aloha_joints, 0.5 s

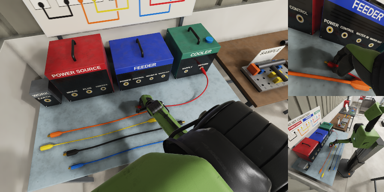R joints -8 12 89 -41 39, 460 -251 16, 16 18 -97, 88 -48 5, 12, tips 16 35 123, 24 61 125, 7 61 125, -10 42 56. Torso joints 909. Base. Head -33 58. Camera 108 -38 800, 44 -29 -85, -55 -84 0
[-0.132, 0.215, 1.547, -0.710, 0.685, 0.12, 0.016, 0.035, 0.123, 0.024, 0.061, 0.125, 0.007, 0.061, 0.125, -0.010, 0.042, 0.056, 0.909, 0.000, 0.000, 0.000, -0.577, 1.013]

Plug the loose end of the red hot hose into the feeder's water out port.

[-0.176, 0.282, 1.718, -0.803, 0.727, 0.00, 0.019, 0.066, 0.108, 0.021, 0.045, 0.119, 0.005, 0.045, 0.117, -0.010, 0.042, 0.056, 0.909, 0.000, 0.000, 0.000, -0.576, 1.013]
